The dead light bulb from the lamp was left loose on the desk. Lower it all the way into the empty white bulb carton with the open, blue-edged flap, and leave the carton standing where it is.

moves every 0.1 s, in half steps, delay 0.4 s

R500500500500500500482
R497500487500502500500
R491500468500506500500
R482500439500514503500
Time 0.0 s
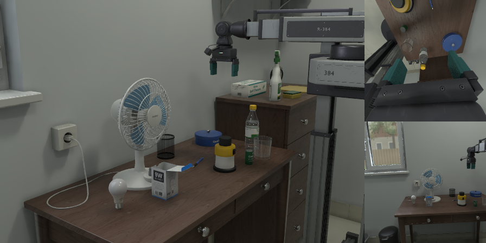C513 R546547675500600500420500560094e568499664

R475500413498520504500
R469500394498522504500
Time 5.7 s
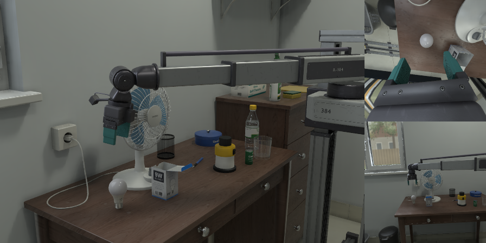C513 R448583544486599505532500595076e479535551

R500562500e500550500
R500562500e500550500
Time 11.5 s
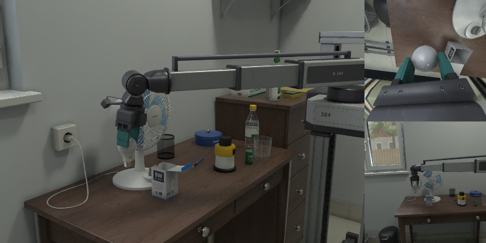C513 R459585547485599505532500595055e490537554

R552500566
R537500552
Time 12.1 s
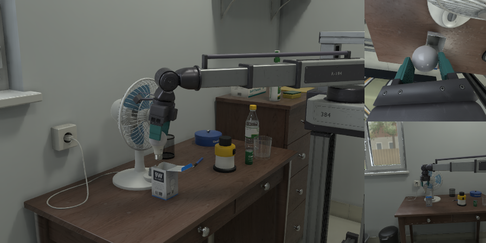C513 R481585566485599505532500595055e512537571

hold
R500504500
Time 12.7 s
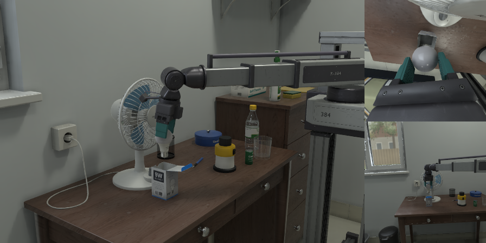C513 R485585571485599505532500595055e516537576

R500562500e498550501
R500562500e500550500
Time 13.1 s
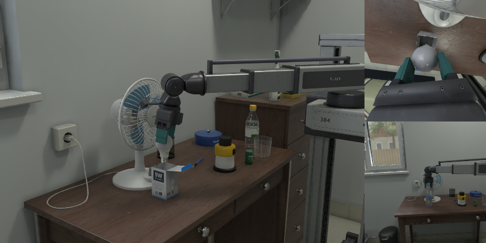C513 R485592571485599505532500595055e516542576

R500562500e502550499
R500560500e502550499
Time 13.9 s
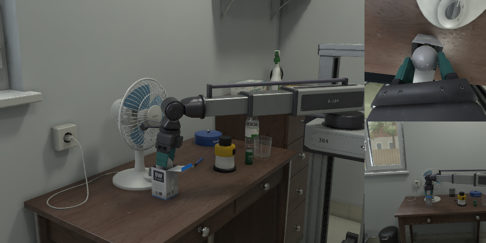C513 R485612571485599505532500595055e516562576

hold
R500500500500500500514
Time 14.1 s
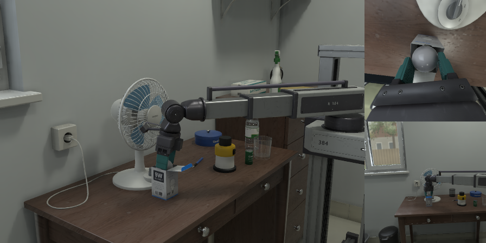C513 R485613571485599505532500595055e516565576

R500500500500500500508
hold
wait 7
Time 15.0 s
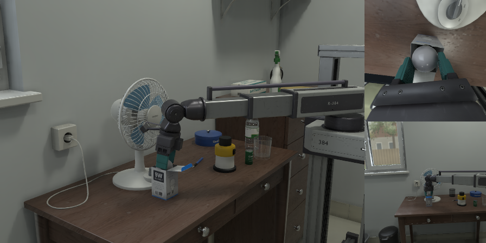C513 R485613571485599505532500595055e516564576

hold
hold
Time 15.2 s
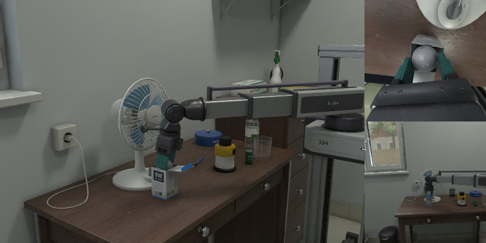C513 R485613571485599505532500595060e516564576

R500498500
R500486500e502486499
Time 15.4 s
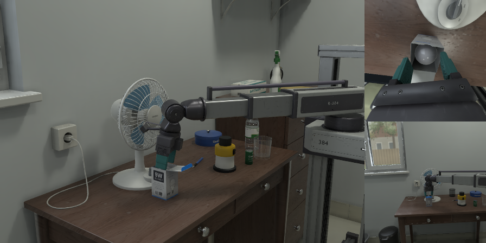C513 R485613571485599505532500595063e516564576

R500468500e502468499
R500450500e503454500
R500438500e504450499
R500436500e504450499
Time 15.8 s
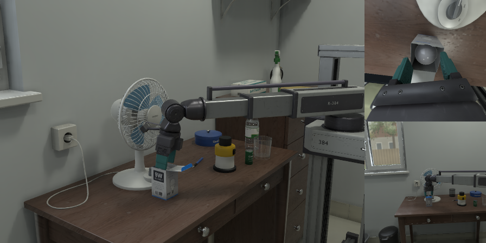C513 R485612571485599505532500595063e516564576

R500436500e504450499
R500438500e503450500
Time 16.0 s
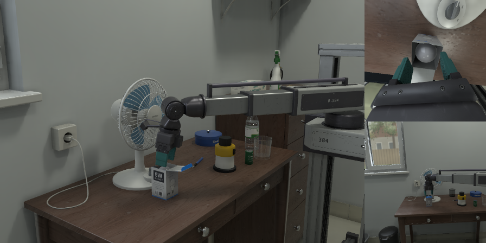C513 R485609571485599505532500595063e516562576

R500446500e500450500
R500462500e498460501
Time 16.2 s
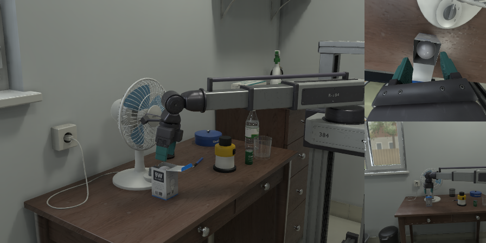C513 R485604571484599505532500595063e516557576

hold
hold
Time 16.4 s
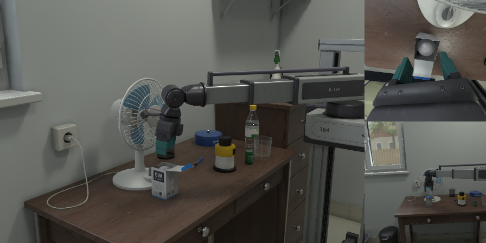C513 R485599571484599505532500595063e516552576

R500502500
hold
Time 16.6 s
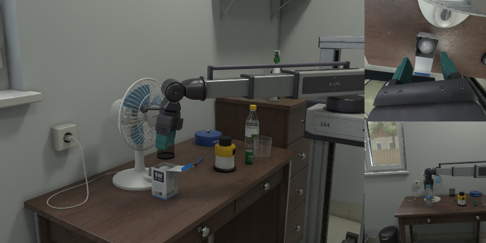C513 R485594571485599505532500595063e516547576

hold
hold
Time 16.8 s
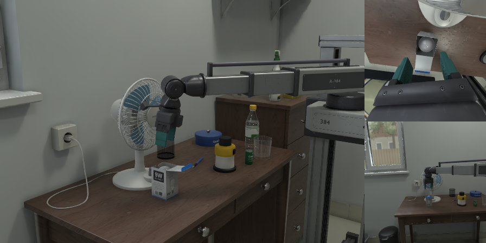C513 R485592571485599505532500595063e516544576

hold
hold
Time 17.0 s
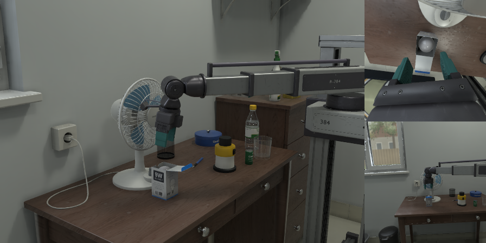C513 R485593571485599505532500595063e516545576

hold
hold
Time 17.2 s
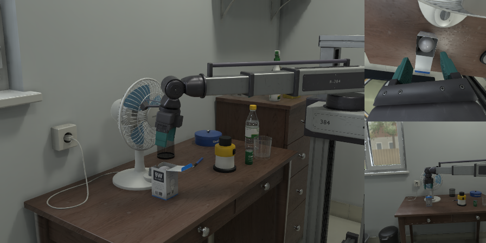C513 R485593571485599505532500595063e516545576

hold
hold
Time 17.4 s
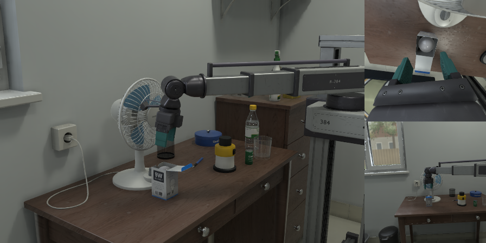C513 R485593571485599505532500595063e516545576

hold
hold
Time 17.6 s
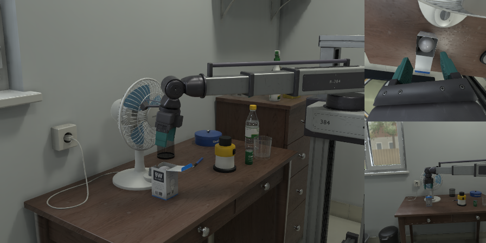C513 R485593571485599505532500595063e516545576

done
